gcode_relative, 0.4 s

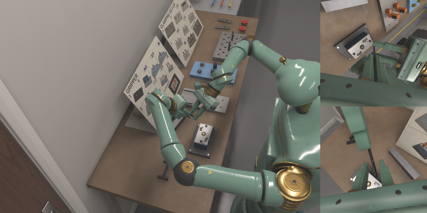R 452 -75 178, 43 51 -74, 76 -64 0, 24. L 475 -41 219, -40 -48 -78, -51 -59 62, 4. Base. Camera 244 732 1219, 27 -59 -76, -94 -33 -7

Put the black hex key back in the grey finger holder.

T1 G91 G1 X0.8 Y0.1 Z-0.8 A0.0 B0.2 C0.0 S0.0
T2 G91 G1 X0.0 Y0.0 Z0.0 A0.0 B0.0 C0.0 S0.0
